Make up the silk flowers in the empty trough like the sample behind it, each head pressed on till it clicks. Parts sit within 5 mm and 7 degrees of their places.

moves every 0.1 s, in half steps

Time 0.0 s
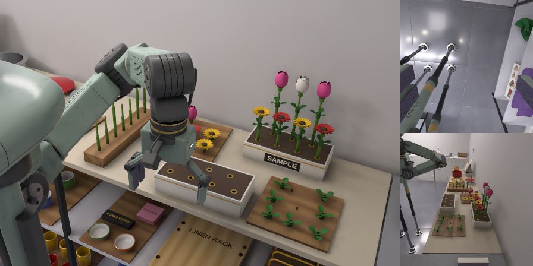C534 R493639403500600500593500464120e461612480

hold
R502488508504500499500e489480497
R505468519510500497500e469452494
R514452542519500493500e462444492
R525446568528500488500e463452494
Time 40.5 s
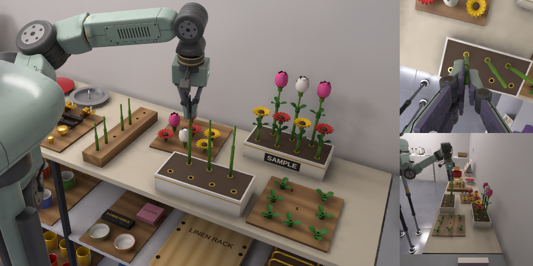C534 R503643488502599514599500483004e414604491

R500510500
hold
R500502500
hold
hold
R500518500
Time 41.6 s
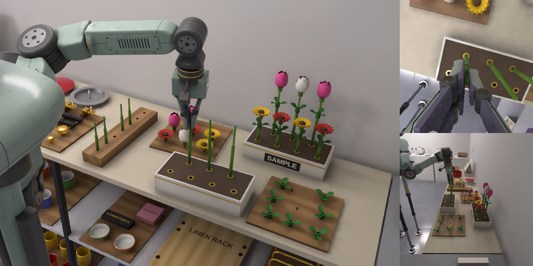C534 R503651488503599514599500483004e413607492

R500502500
hold
hold
hold
R500498500
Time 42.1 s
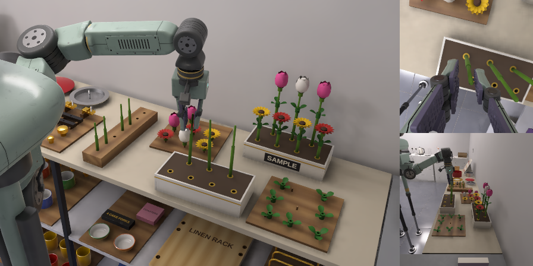C534 R503652488502599514599500483020e413608492

R500492500
R500474500
R498456501
R497448503
R490454509
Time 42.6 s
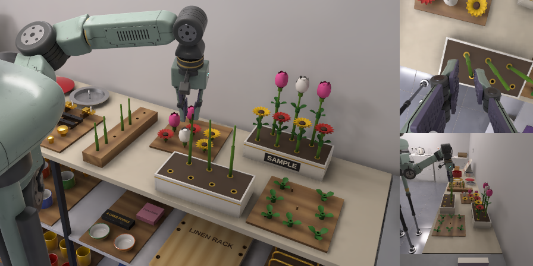C534 R502644488503599514599500483020e414604491

R469474530500494500500
R446498551500488500500
R431520565500486500500
R428532568500484500500
R428536568500482500500
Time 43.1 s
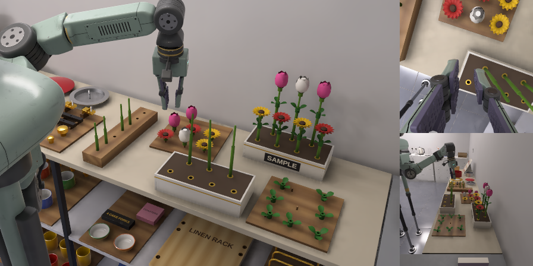C534 R488644502502599514600499493020e400607491

R426536571500480500500
R424536569500482500500
R424536569501482502500
R426536569501482502500
R426536571501482502500
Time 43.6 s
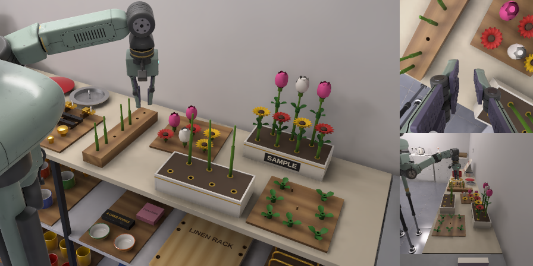C534 R467654520499599514599500511020e383614490

R428536568500482500500
R431532565500484500500
R446526551501490502500
R464518535
R482510518
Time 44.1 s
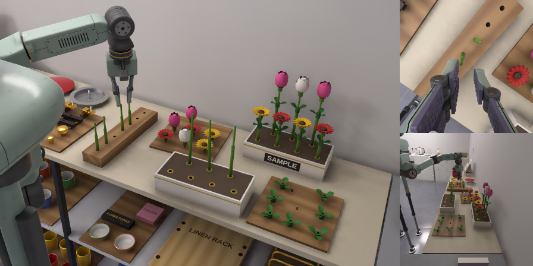C534 R451662535497599513598500522020e374620488

R495502504502500499500
hold
hold
R498520501
R496540499
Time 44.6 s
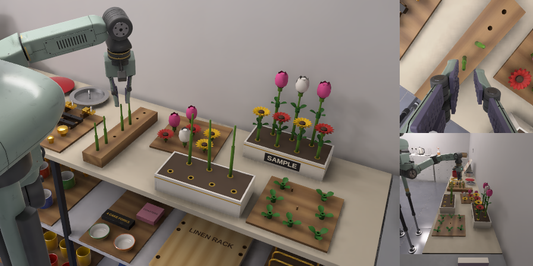C534 R451663536497599514598500522020e373621487

R496548499
R498542501
R500530500
R500518500
R500510500
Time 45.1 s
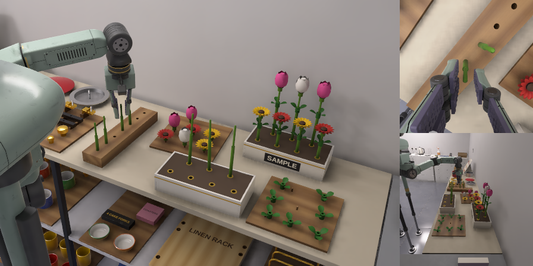C534 R450673536497599514598500522020e372625488

R500506500
hold
hold
R500500500500500500480
hold
hold
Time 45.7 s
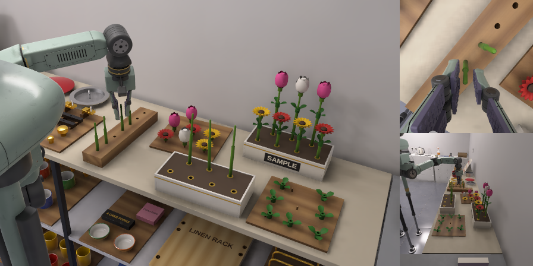C534 R450674536497599514598500522015e372626488

hold
hold
hold
hold
hold
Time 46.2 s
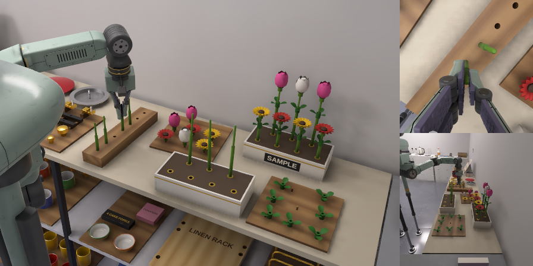C534 R450674536497599514598500522004e372626488

R500498500
R500494500
R500480500
R500460500
R502442493
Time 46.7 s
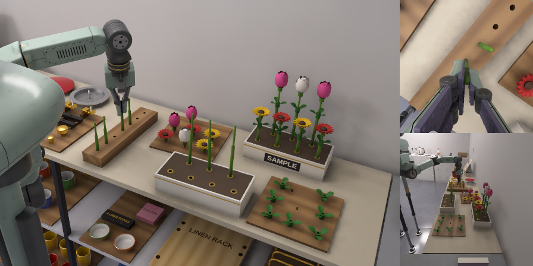C534 R450669536497599514598500522004e372623488

R508430485
R523434464500504500500
R543452438500508500500
R556472420500510500500
R564486409498512501500
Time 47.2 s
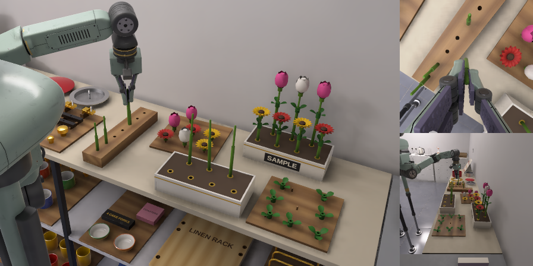C534 R459655523498599515599500517004e376615487

R564496411498512501500
R570502410498512501500
R571502413498512501500
R575502414499512498500
R577502418499512498500
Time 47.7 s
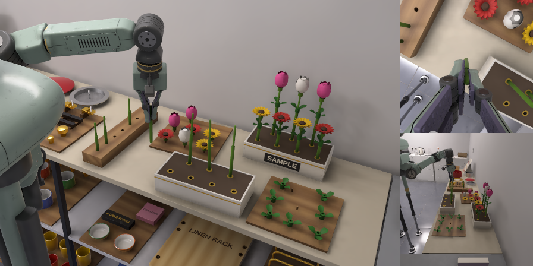C534 R478654499499599515600500506004e390610490

R578502422498512499500
R583502425498512501500
R586502428500512500500
R589502431499512498500e600512509
R589502433499512498500e604522508
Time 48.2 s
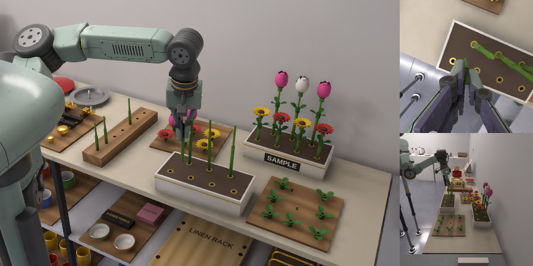C534 R501655479500599514600501494004e414608493

R590502437499512498500
R595502438499512498500
R592506443500512500500
R589512448501510498500
R573518457501506498500
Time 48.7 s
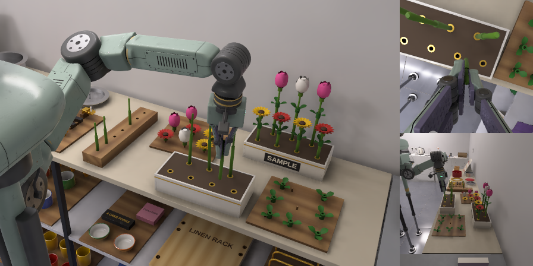C534 R526657463502599514599501484004e442609488

R544524473
R520522490
hold
hold
hold
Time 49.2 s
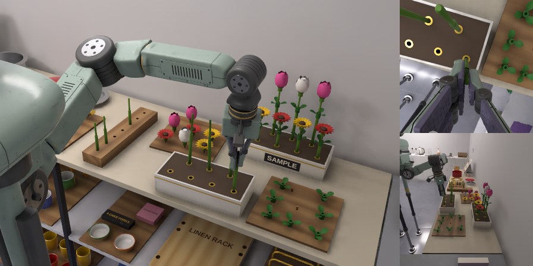C534 R532660459503599514599500483004e448610486

hold
R500500500
hold
R500502500
R500504500498500499500
R500506500
R500508500
R500510500
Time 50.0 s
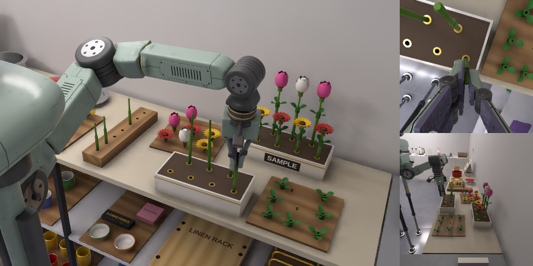C534 R532662459503599513599499483004e448611487

R500510500
R500510500
R500506500
hold
R500500500
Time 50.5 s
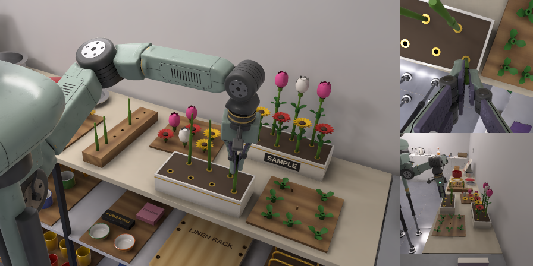C534 R532664459503599513599499483004e448612487

hold
hold
hold
hold
R500518500
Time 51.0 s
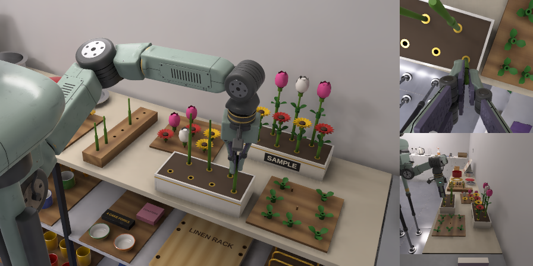C534 R532664459503599513599499483004e448612487

R500534500
R500532500
R500520500
R500512500
R500508500500500500514
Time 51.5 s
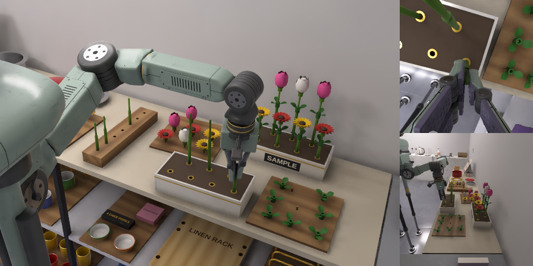C534 R532670459503599513599499483004e448615488

hold
hold
hold
hold
hold
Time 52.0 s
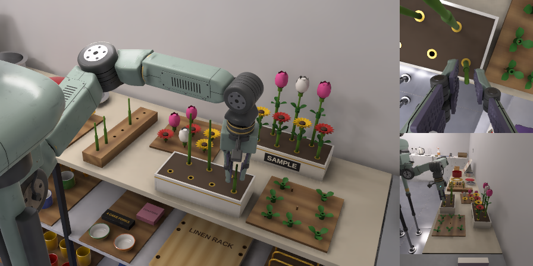C534 R532671459503599513599499483020e448615489

hold
R500496500
R500490500
R500474500
R500458500
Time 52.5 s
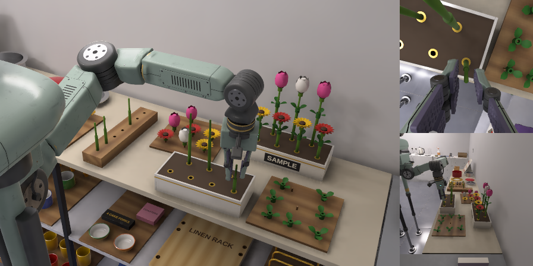C534 R532668459503599513599499483020e448614488

R496450501
R485452506
R457464518
R430478530
R411490540
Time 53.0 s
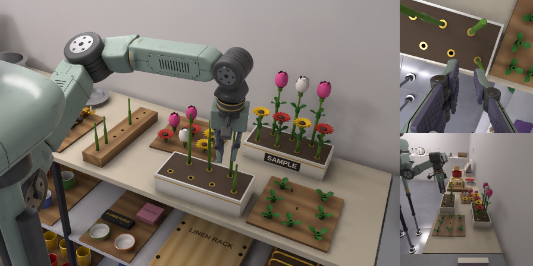C534 R523657463503599513599499483020e439609489

R403498546
R404502550501500502500
R405504552
R406506556
R409508561
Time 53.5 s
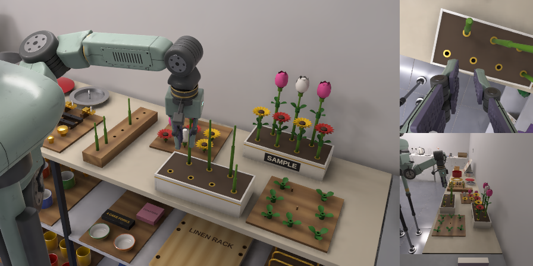C534 R497657476503599514598499483020e410612494

R415506568
R423506572
R425506579
R430506584
R438506588e435496477
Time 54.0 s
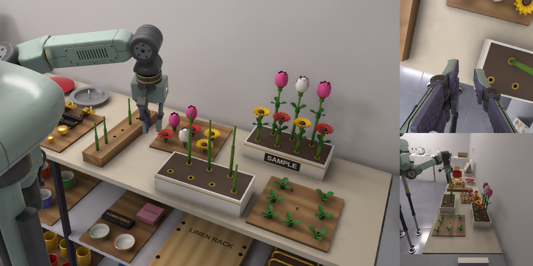C534 R476659497503599513598499483020e386620493

R445506591e445486474
R448506596
R454506596
R460506601
R464506600
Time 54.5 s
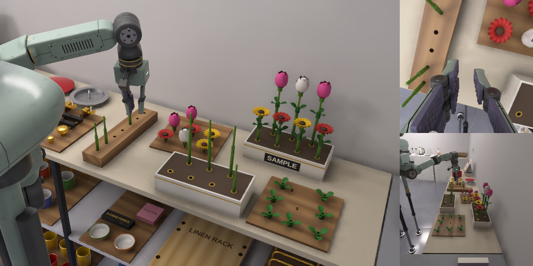C534 R462661522503599513598499483020e376622489

R468506599502500501500
R471506597
R480504576
R488502553
R497500526
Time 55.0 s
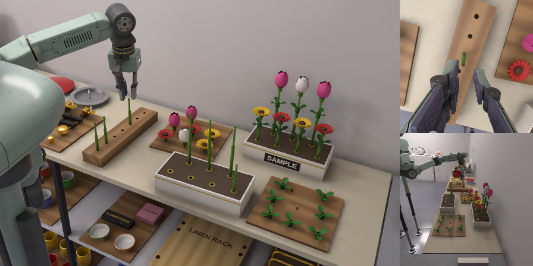C534 R455662544502599513598500483020e379624491

hold
hold
hold
R498520499
R498542499
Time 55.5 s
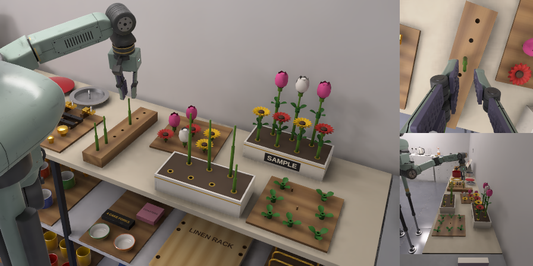C534 R455663545502599514598500483020e378625491

R498548499
R500542500
R500528500
R500518500
R500510500
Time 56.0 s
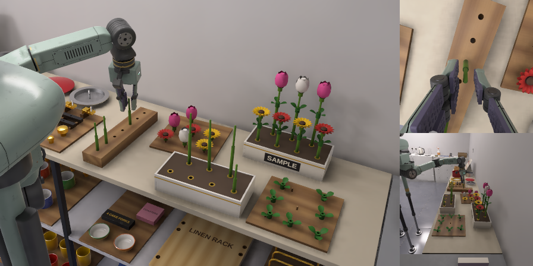C534 R454673545502599514598500483020e377629491

R500506500
hold
R498500501500500500480
hold
R500500500
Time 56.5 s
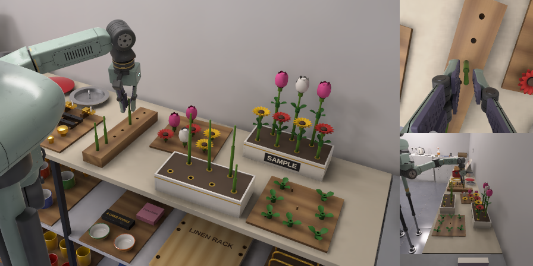C534 R454674545502599514598500483014e376630491

hold
hold
hold
hold
hold
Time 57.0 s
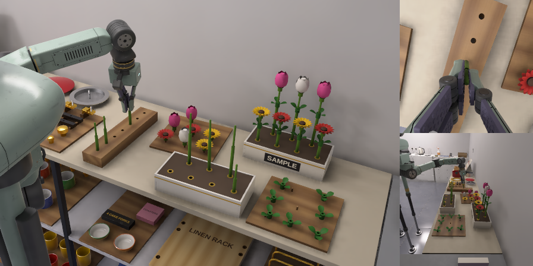C534 R454674545502599514598500483004e376630491

hold
R500496500
R500490500
R499472498
R499454498
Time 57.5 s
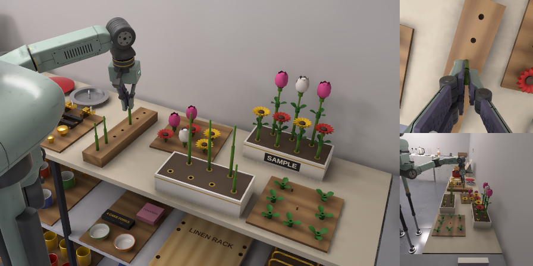C534 R454671545502599514598500483004e377628491

R501442498
R503444489
R507454459
R512470426
R518482403
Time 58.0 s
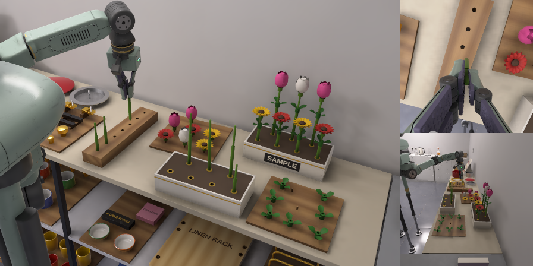C534 R456658536502599514598500483004e376621489

R524490393
R528496394
R534498393
R541500397
R550500398
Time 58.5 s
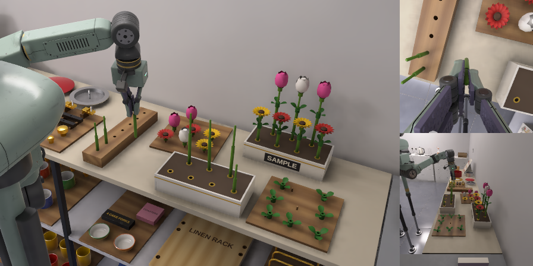C534 R464656508502599515598500483004e376617487

R560500402
R566498411
R576498416
R581500425
R589500431
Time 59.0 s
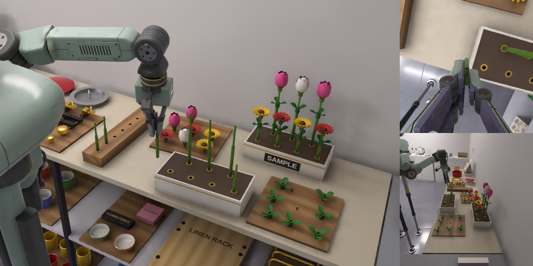C534 R483656484502599514599501483004e394609491

R592498436e608496515
R598498443e615514517
R596502450e611506504
R597508454
R589512460
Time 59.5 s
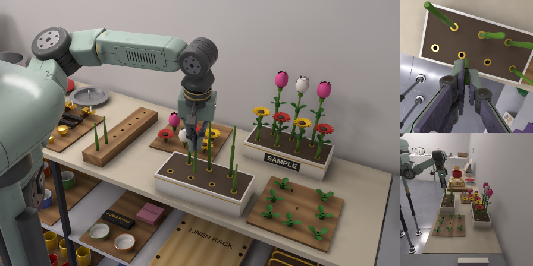C534 R509657469501599514599501483004e424608492

R559518475
R532522489
R512514497
hold
hold
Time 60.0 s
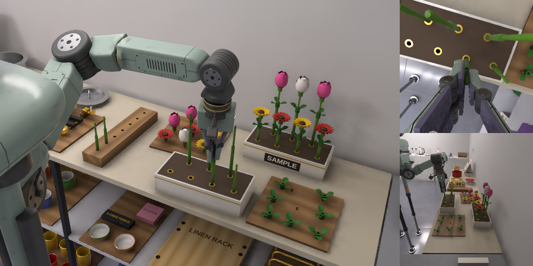C534 R518660466502599514599500483004e433609491

hold
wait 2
R500502500
R500506500
R500508500
R500510500
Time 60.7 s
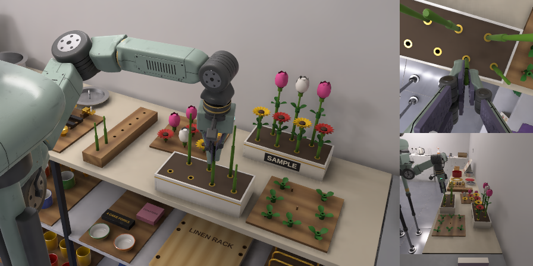C534 R518662466502599514598500483004e433610491

R500510500
R500510500
R498508501
hold
hold
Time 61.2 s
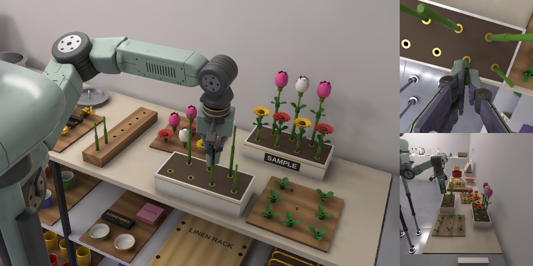C534 R518664466502599514598500483004e433611492

hold
hold
hold
hold
hold
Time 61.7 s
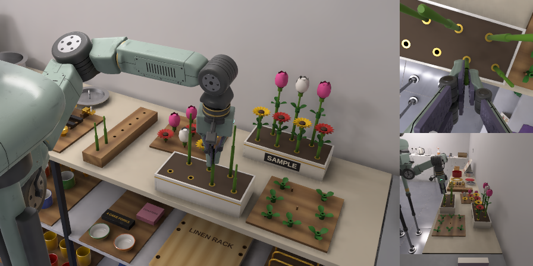C534 R518664466502599514598500483004e433611492

hold
R500518500
R500534500
R502532501
R502520499
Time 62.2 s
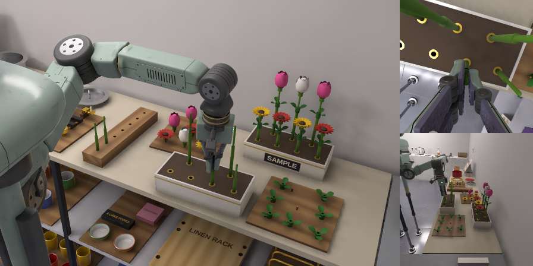C534 R518669466502599514598500483004e433613492

R500512500
R500508500500500500514
hold
hold
hold
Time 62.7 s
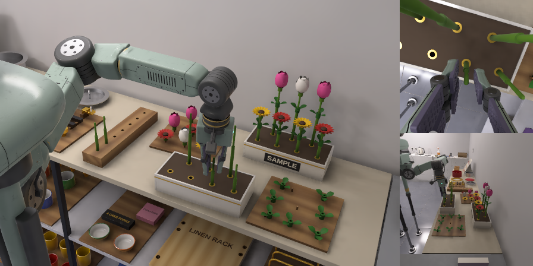C534 R518671466502599514598500483020e434614493

hold
R500496500
R500488500
R500470500
R498454501
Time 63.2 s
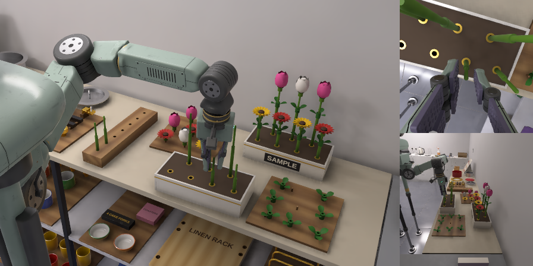C534 R518666466502599514598500483020e433612492

R492448502
R480452510500498500500
R451466526500494500500
R423484543500490500500
R406496549500486500500
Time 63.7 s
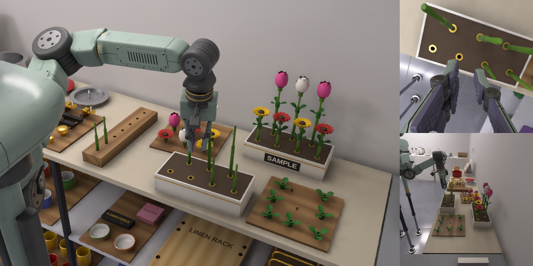C534 R505657473502599514599500488020e422608492

R402502551499486502500
R401506553499486502500
R401510553500484500500
R402510551500484500500
R402508551501484502500
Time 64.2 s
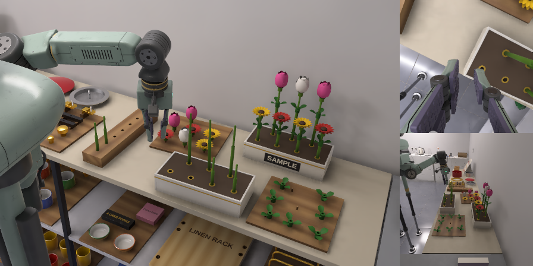C534 R478659486500599514600499502020e393613492

R401508553501484502500
R399508554501484502500
R403508552501484502500
R403508552501486502500
R404508550500486500500e417494442
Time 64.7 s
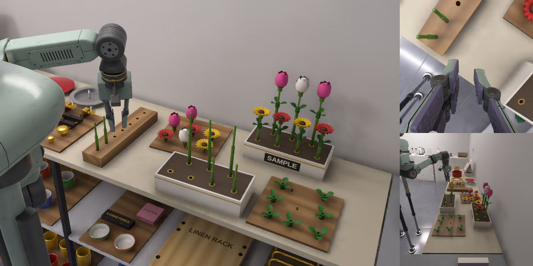C534 R451661501498599514599499517020e367620483

R410506548500488500500e427486440
R425504538501492502500
R451504526
R475502513
R493500504
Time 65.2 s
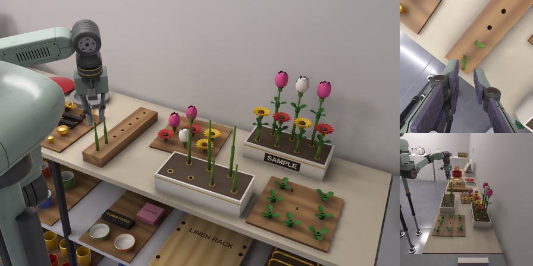C534 R436662508497599514598500522020e354620473

hold
hold
R498520501
R494542500
R494548500
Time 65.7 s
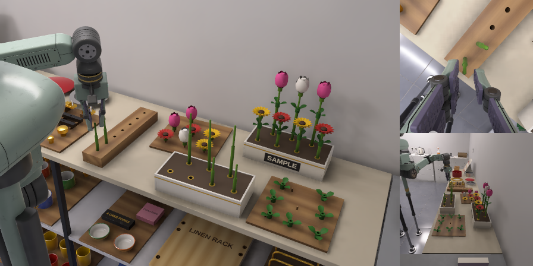C534 R436668508497599514598500521020e353622473

R496542501
R500530500
R500518500
R499510498
R500506500
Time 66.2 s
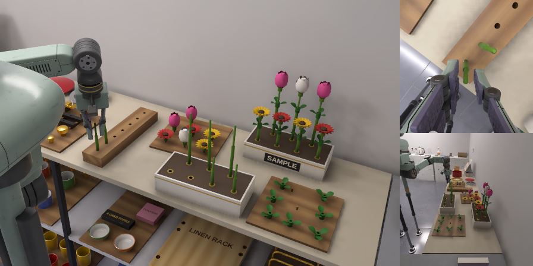C534 R435674508497599514598500521020e352626473

hold
hold
R500498500500500500480
hold
hold
hold
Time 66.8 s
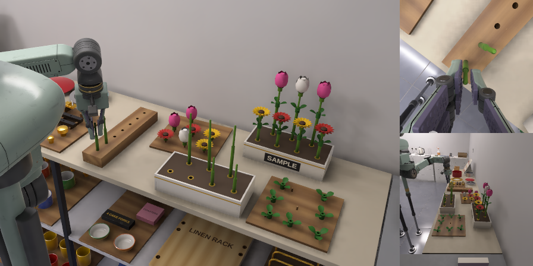C534 R435674508497599514598500521007e352626473

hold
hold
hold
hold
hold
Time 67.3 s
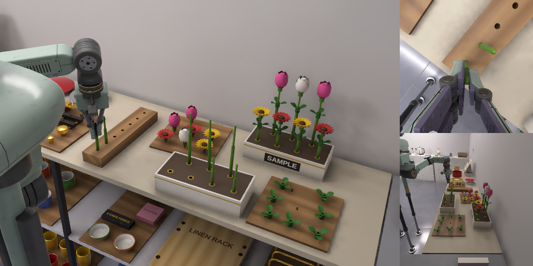C534 R435674508497599514598500521004e352626473

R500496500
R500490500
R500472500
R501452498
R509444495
